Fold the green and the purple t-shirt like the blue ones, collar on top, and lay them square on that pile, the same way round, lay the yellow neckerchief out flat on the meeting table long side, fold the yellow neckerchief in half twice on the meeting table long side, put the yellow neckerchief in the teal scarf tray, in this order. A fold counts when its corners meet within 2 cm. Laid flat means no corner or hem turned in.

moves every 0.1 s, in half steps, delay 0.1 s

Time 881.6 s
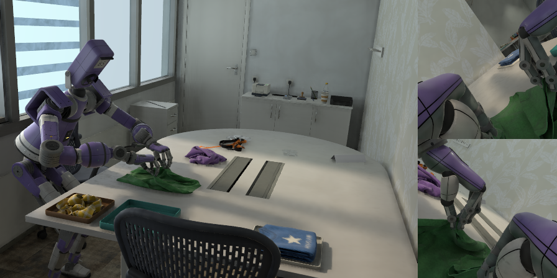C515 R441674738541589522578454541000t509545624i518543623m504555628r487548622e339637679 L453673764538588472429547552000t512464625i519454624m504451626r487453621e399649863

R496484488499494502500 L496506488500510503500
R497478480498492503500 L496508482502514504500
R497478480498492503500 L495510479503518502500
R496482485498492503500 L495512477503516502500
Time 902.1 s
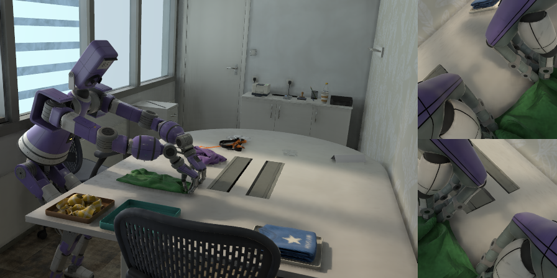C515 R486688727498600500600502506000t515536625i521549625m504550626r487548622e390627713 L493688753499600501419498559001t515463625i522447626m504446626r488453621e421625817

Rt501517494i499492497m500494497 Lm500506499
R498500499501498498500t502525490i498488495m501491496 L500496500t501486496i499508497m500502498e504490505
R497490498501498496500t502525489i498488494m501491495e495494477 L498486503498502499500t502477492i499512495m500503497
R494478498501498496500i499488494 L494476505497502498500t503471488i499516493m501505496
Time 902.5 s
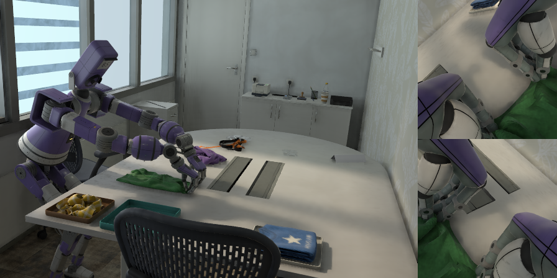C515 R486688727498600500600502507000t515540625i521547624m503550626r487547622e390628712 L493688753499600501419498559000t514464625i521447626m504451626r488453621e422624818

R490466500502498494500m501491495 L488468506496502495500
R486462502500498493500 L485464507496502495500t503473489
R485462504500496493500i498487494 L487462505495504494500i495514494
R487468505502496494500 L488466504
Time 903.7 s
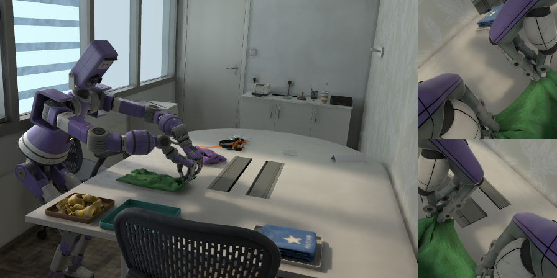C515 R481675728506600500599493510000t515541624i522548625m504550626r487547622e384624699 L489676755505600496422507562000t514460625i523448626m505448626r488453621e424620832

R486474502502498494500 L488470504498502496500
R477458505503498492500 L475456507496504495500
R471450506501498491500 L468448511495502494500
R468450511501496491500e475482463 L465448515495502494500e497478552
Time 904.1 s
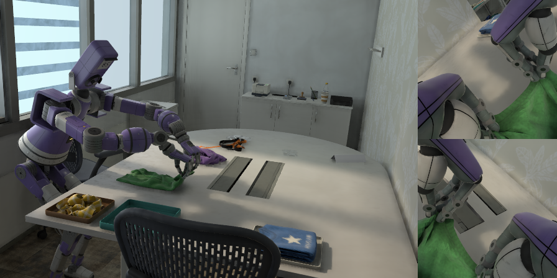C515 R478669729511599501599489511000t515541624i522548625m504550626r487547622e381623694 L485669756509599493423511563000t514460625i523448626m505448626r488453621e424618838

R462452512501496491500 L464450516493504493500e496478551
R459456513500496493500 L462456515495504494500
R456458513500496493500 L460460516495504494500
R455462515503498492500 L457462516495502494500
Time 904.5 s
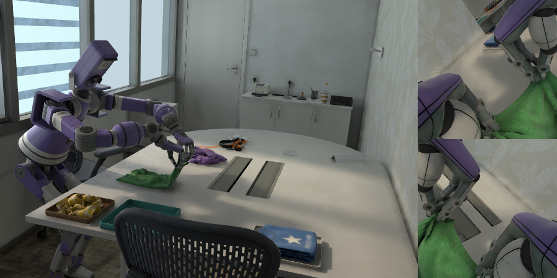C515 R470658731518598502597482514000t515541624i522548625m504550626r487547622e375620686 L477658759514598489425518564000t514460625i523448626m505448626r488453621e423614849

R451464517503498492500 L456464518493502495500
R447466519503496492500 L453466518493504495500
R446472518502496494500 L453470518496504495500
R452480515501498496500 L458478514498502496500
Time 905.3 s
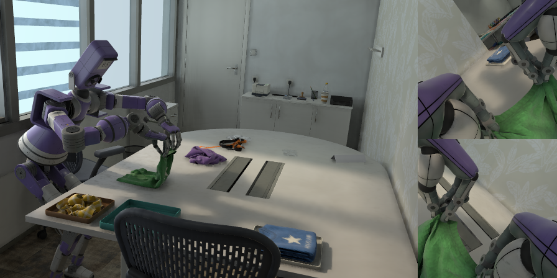C515 R452648738527596505595472517000t515541624i522548625m504550626r487547622e365619677 L462647765520596482429527565000t514460625i523448626m505448626r488453621e419611864

L501500498500500500500
hold
hold
B499500500
B491501500
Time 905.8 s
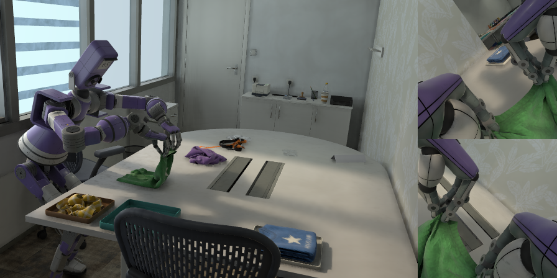C515 R453648738527596505595473517000t515541624i522548625m504550626r487547622e365619677 L462647765520596482429527565000t514460625i523448626m505448626r488453621e419611864

B477503500
B462505501
L490494503 B454507501
B453507501
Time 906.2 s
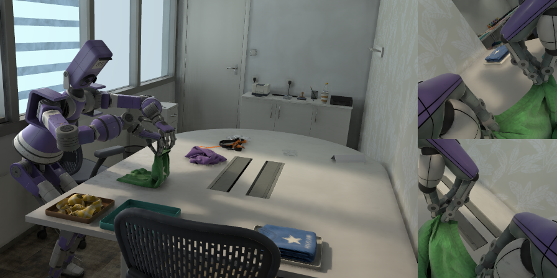C515 R442648742527596505595473517000t515541624i522548625m504550626r487547622e357619680 L451647770520596482429527565000t514460625i523448626m505448626r488453621e410611868

B462505500
B478503500
hold
hold
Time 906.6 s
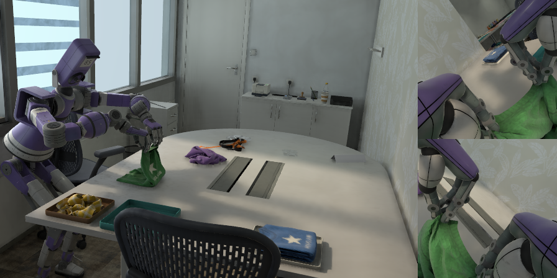C515 R428647749527596505595472517000t515541624i522548625m504550626r487547622e341619687 L437647776521596482429528565000t514460625i523448626m505448626r488453621e395611875

hold
hold
hold
hold
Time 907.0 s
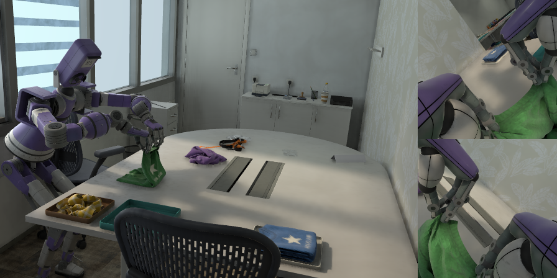C515 R430648748527596505595473517000t515541624i522548625m504550626r487547622e342619687 L438647776520596482429527565000t514460625i523448626m505448626r488453621e395611874

hold
hold
R488504504501500496500 L489504502498500496500
R475510504501500491500 L477510505495500494500
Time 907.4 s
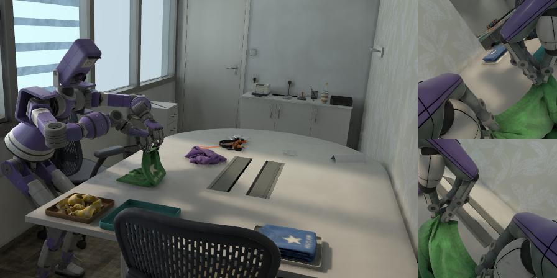C515 R430648748527596505595473517000t515541624i522548625m504550626r487547622e342619687 L438647776520596482429527565000t514460625i523448626m505448626r488453621e395611874

R464516506502502487500 L468518511490498490500
R459520510503502482500 L462522512488498486500
R458526512503502482500 L459528513488498486500
R458528512503502482500 L459530513488498486500
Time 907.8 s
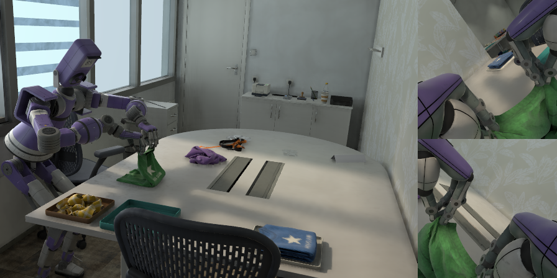C515 R422651750538592506591461515000t515541624i522548625m504550626r487547622e335624684 L431651778529592475431538561000t514460625i523448626m505448626r488453621e392617880

R456532510503502482500 L461532514489498487500
R458532512503502485500 L465534512489498487500
R462532512503502485500e467532499 L466538510489498487500e475536519
R464538513503502485500 L465540512491498489500
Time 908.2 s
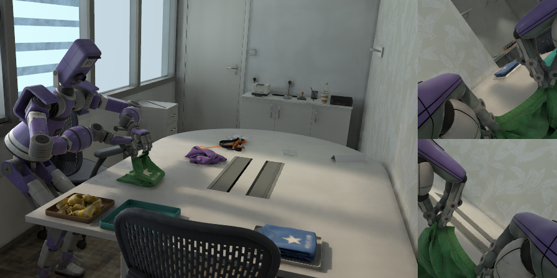C515 R414657753548587507586451513000t515541624i522548625m504550626r487547622e327632683 L424657780537587468434549557000t514460625i523448626m505448626r488453621e386626885

R466540513502502487500 L468538511491496489500
R468540511500504486500 L469540510491496489500
R470542511502504484500 L471540509491498489500
R473544510503502485500 L471540509491498489500
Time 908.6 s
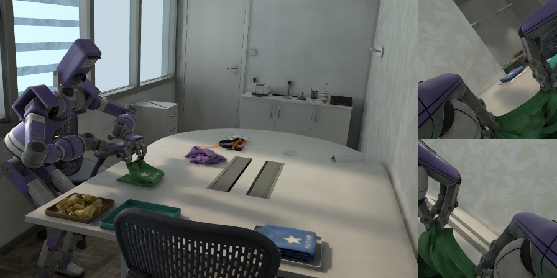C515 R406666756559580507580441510000t515541624i522548625m504550626r487547622e319641684 L416667782546581463438559551000t514460625i523448626m505448626r488453621e380634889

R477544508502502487500 L473544508491498489500
R480544508501502488500e471530514 L477546505493498490500
R484538506501502488500e477522511 L484540506494498491500
R488530504501502491500 L488530506495498494500
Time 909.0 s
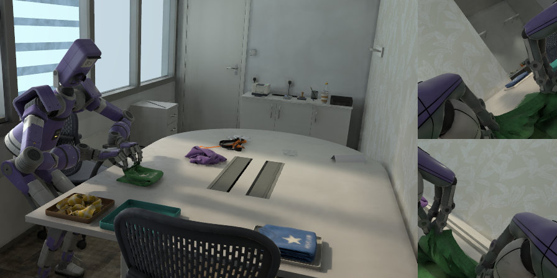C515 R401675758567574508574433508000t515541624i522548625m504550626r487547622e311649687 L411676784553574458442567546000t514460625i523448626m505448626r488453621e373643890

R493516503 L493516503
hold
R500500500
hold
Rt502523490i498488494 Lt504476490
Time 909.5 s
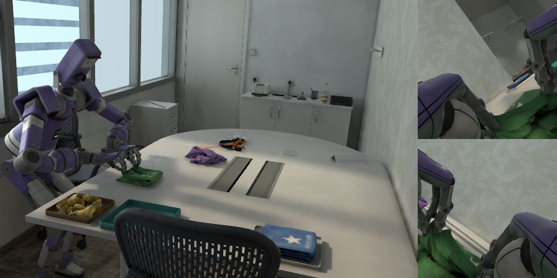C515 R400678758569572507572431507000t515541624i522548625m504550626r487547622e309651689 L410678784555572458443569544000t514460625i523448626m505448626r488453621e370645890

Rt502514494i499495498m500497497r500505500 L500502500t503485494i497507497m499502498r499494501
R498500499t500498499i501511502m499510499r500511500 Lt502502498i498494499m499491499r499485501
Rt500486500i501517501m500517500r499523502 Lt501514500i499486500m500486500r500482500
Rt500482501i500517500m500515499r500516500 Lt502517500i500484499m500485500r501488500
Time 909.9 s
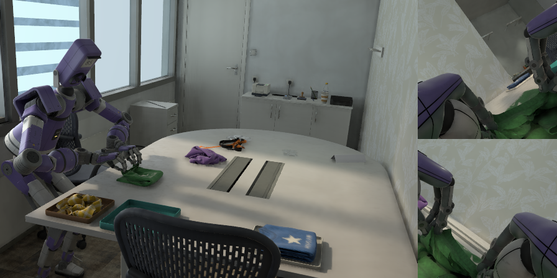C515 R400678758569572507572431507000t515540623i521554626m504556625r487555622e309651689 L410679784554572458443569544002t514460623i521444626m504443625r487443622e370646890

Rt500487501m500510500r500509499 Lt501514501i500487500m500491501r501491500
Rt500495500 Lt500505500i500495500m500497500r500495500
Rm500501500 Li499500500
Lt500499500i500502500
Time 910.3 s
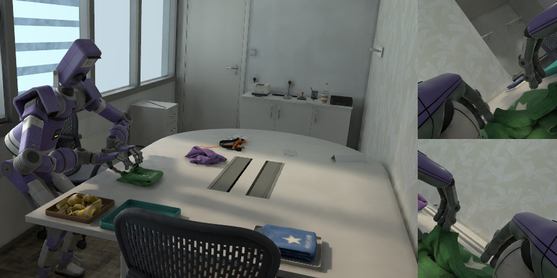C515 R400678758569572507572431507029t515525624i521568626m504569625r487569622e309651689 L410679784554572458443569544030t515476624i521430625m504431625r488431622e370646890

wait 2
R498502499 L499502502
R497504500 L498502503
R496504499 L497502505
R493502500499500502500 L495500504502500501500
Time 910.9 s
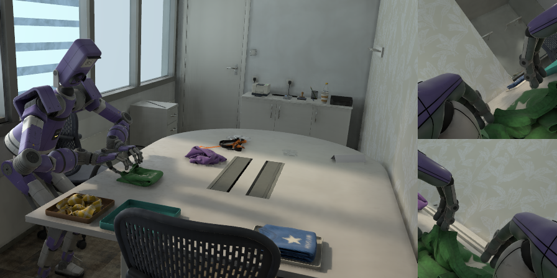C515 R399679758569572507572431507029t515525624i521568626m504569625r487569622e308651689 L410679785554572458443569544028t515475624i521432625m504431625r488431622e370646891

R490500500498500506500 L492498504502500504500
R487500501499500509500 L489498505504500505500e507488505
R486496500499498512500 L487496508507502507500
R486494500498498516500 L486496510511502513500
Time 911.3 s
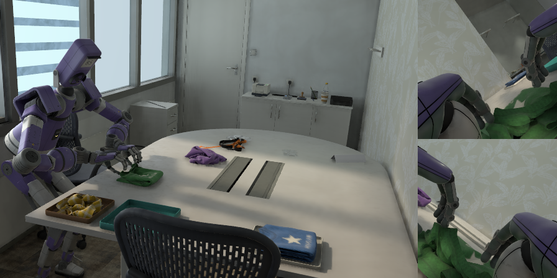C515 R397679758565576507575434508029t515525624i521568626m504569625r487569622e308650688 L407679786552575459441566546028t515475624i521432625m504431625r488431622e370644891

R483492500498496520500 L483492510514504518500
R480490498497494525500 L483488510517506522500
R483486496496494527500 L485486511517506522500
R488484496495494528500 L489484512517506522500
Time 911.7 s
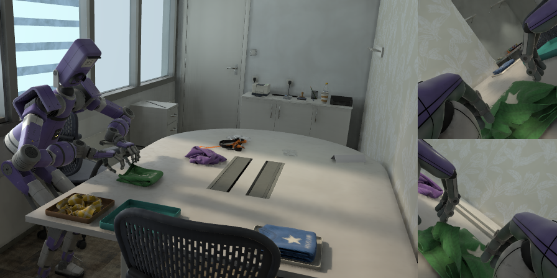C515 R392677758552585508584448512029t515525624i521568626m504569625r487569622e309646685 L404677789540585467435552555028t515475624i521432625m504431625r488431622e373639893

R493484495495492528500 L496484512519508521500
R497482493495490528500 L501482508519510521500
R500482493494490525500 L503482507518510520500
R500480493494490525500 L503480507516510519500
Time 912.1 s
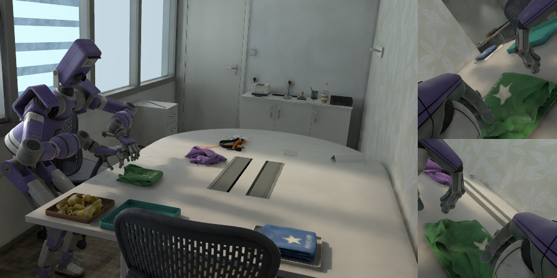C515 R390674756533594507592466519029t515525624i521568626m504569625r487569622e315638682 L402674791525594477432534565028t515475624i521432625m504431625r488431622e377630894

R500482493495492521500 L501482506516508516500
R502488494497494515500 L500488503511506513500
R501492496499496509500 L499492502507504507500
Re507486497
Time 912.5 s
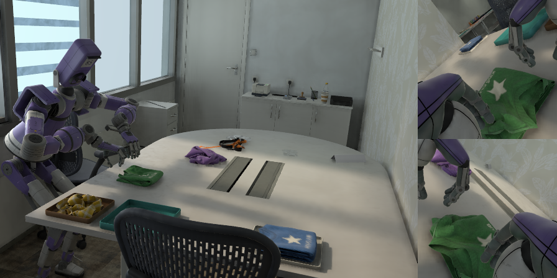C515 R390671755519598505595480525029t515525624i521568626m504569625r487569622e320631680 L402671793513598486433520572028t515475624i521432625m504431625r488431622e380624893

L500500500
hold
hold
hold
R504506501t500496500i500504500m500504500r500504500 L503504495498496499500t500504500i500495500m500496500r500496500
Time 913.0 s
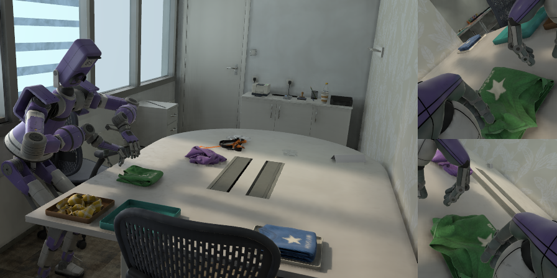C515 R390670755519598505595481526029t515525624i521568626m504569625r487569622e320629680 L402671793513598486433519572028t515475624i521432625m504431625r488431622e381623893

R507510500 L507508490498492499500e510504485
R510514500501502498500 L509512487498490499500i500497500
R512518501 L510514485500488497500
R513520502501500496500 L509516484498486496500
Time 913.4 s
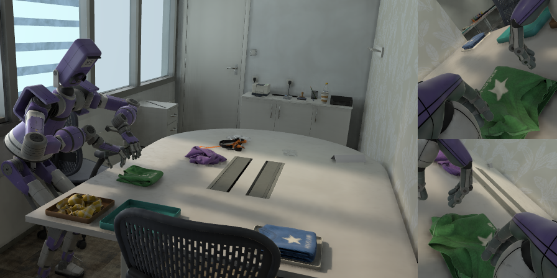C515 R391672755519598505595480525036t515521624i521572626m504573625r487573622e321630680 L403672791514598486430520568036t515479624i521427625m504428625r487427622e383624891

R514520500501500496500 L510516483497484498500
R514520500501502496500 L510516483497484498500
R513520499 L510514483498486496500
R510516500 L509514484500488497500
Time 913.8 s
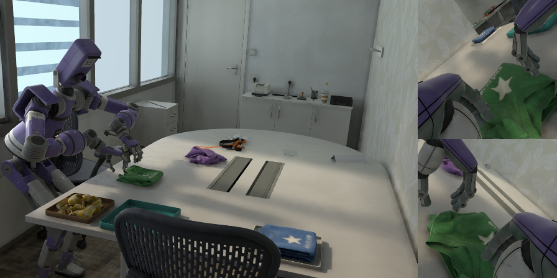C515 R394677755522597505594477524036t515521624i521572626m504573625r487573622e321634682 L406676787518597486423522560036t515479624i521427625m504427625r487427622e385630885

R510512500501500498500 L505510489498492499500
L503506495498496499500
hold
hold
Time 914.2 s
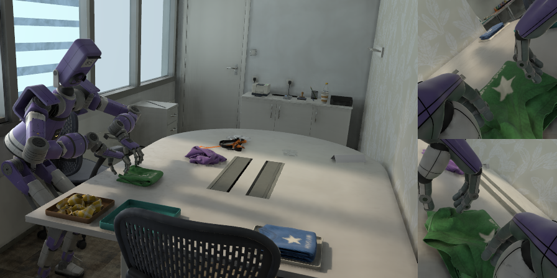C515 R396679755523597506594477524036t515521624i521572626m504573625r487573622e321635682 L407678785520597486420524554036t515479624i521427625m504427625r487427622e386633881

hold
R498504499 L498506499
R497510500 L497514500
R497516500 L497522500
R498522499 L497526500
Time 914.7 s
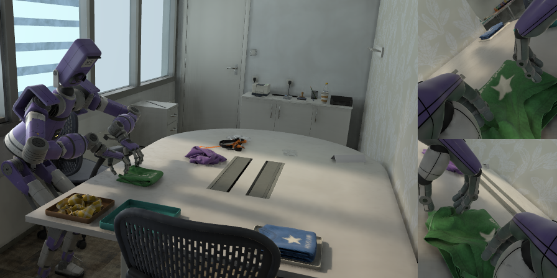C515 R396680755523597506594476524036t515521624i521572626m504573625r487573622e321636682 L407679785520597486420524554036t515479624i521427625m504427625r487427622e385634881

R498526499 L497528500
R498528499 L499528502
R500522500 L500522500
R500518500 L500518500
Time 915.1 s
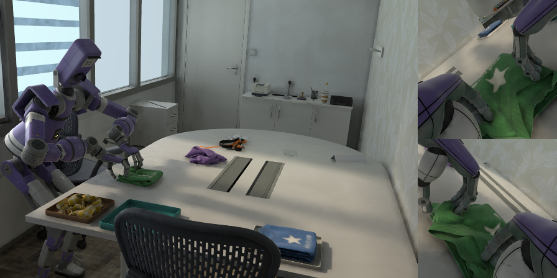C515 R396686755523597506594476524036t515521624i521572626m504573625r487573622e319638683 L406685785520597486420524554036t515479624i521427625m504427625r487427622e384637881

R500510500 L500510500
L500504500
Lt500501500e505496496
hold
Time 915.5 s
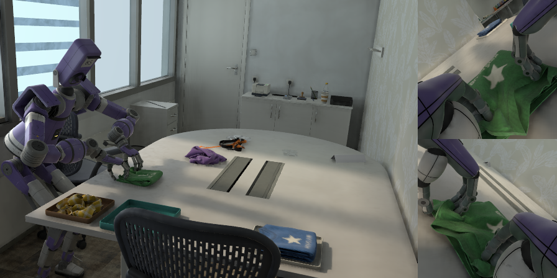C515 R396687755523597506594476524036t515522624i521572626m504573625r487573622e319639684 L406687785520597486420524554036t515478624i521427625m504427625r487427622e383638881

hold
Rt500502501i500496500m500497500r501497500 Lt500498501i500503500m500502500r500503500
Rt500504501i500494500m500495500r501495500 Lt500496500i500505500m500505500r500505500
Ri500493499m500495500r500495500 L502504501i500505500r500505500
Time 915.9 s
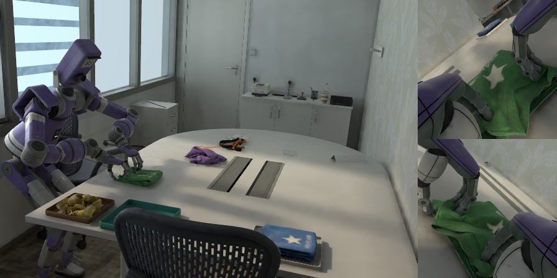C515 R396687755523597506594477524035t515522624i521571626m504572625r487572622e319639683 L406687785520597486420524554035t515478624i521428626m504428625r487427622e384638880

R503508500t501505500i500493500m500495500r500495500 L502506501t500495500i500506500m500505500r500505500
Rt500505500i500494500m500495500r500495500 Li500506500m500505500r500505500
R501508498t500505500i500495500m500495500r500495500 L500506500t500497500i500506500m500505500r500505500
R501508498t500505500i500494500m500495500r500495500 Lt500496500i500506500m500505500r500505500
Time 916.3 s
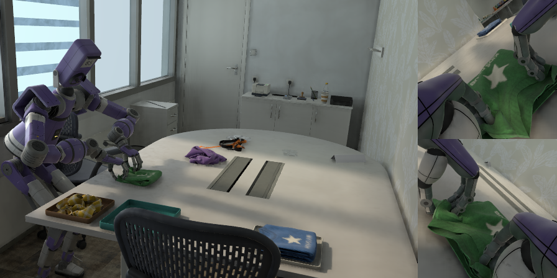C515 R396688755523597506594477524022t515528625i521563626m504566625r488565622e319639684 L406688785520597486420524554023t515473624i521435626m504434625r487434622e384638881

Rt500504500i500494500m500495500r500495500 Li500507499m500505500r500505500
Rt500505500i500493500m500494500r500495500 Lt500496500i500507499m500505500r500505500
Rt500505500i500492499m500494500r500495500 Lt500496500i500507499m500505500r500506500
Rt500506500i500491499m500494500r500494500 Lt500496500i499506500m500505500r500506500
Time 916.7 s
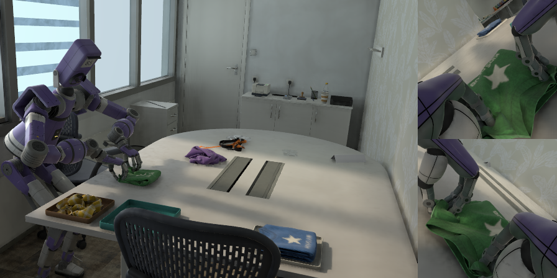C515 R396688755523597506594476524013t515532625i521558626m504561626r488560622e319639684 L406688785520597486420524554014t515469624i522440626m504440625r487440622e384638881

Rt500507499i500491498m500493499r500494500 Lt500495500i499507500m500506500r500506500
Rt500508499i500497499m500498499r500494500 Lt500495500i500508499m500506500r500506500
Rt501515495i499490496m501494497r500493500 Lt500494500i500510498m500507499r500506500
Rt502526490i498484494m501490496 Lt500493500i500505499m500507499r500505499
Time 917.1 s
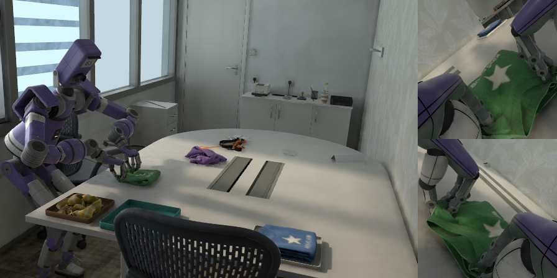C515 R396688755524597506594476524006t515534626i522553626m504558627r488553622e319639684 L406688785520597486420525554007t515466625i521444627m504445626r487447622e384638881

Rt504535483i497479490m501487494 Lt500493499m500507499
Lt501483495i498511496m501507497
Rt504535484 Lt503472488i498518492m501510494
Rt504534484m500489495 Lt504464483i497523489m501513493
